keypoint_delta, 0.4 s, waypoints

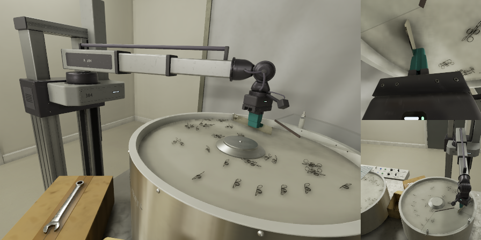R 278 194 640, -1 100 0, -85 -1 -53, 0. Camera 463, 2 29 96, 100 -5 0

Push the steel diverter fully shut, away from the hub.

R495500499507500503499500499
